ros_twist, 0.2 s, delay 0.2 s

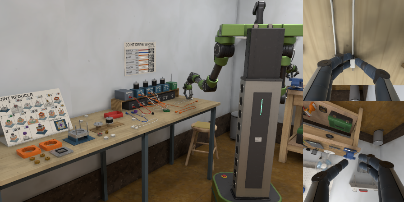R 494 -495 1091, 69 -41 -60, 33 91 -23, 24, tips 0 -21 145, 12 20 147, -12 20 146. L 670 420 837, 4 -3 -100, 71 71 0, 7, tips 0 12 145, 12 -12 146, -12 -13 147. Base. Camera -1996 681 1443, 97 4 -24, 4 -100 0

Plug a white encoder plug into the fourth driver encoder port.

right_twist: {linear: {x: 0.002, y: 0.002, z: 0.000}, angular: {x: 0.00, y: 0.00, z: 0.00}}
right_gripper: {position: 0.025}
right_thumb: {thumb_x: 0.000, thumb_y: 0.000, thumb_z: 0.000}
right_index: {index_x: 0.000, index_y: 0.000, index_z: 0.000}
right_middle: {middle_x: 0.000, middle_y: 0.000, middle_z: 0.000}
left_twist: {linear: {x: 0.000, y: 0.000, z: 0.072}, angular: {x: 0.00, y: 0.00, z: 0.00}}
left_gripper: {position: 0.000}
left_thumb: {thumb_x: 0.000, thumb_y: -0.027, thumb_z: -0.013}
left_index: {index_x: 0.000, index_y: 0.012, index_z: -0.006}
left_middle: {middle_x: 0.000, middle_y: 0.018, middle_z: -0.009}
cmd_vel: {linear: {x: 0.000, y: 0.000}, angular: {z: 0.00}}
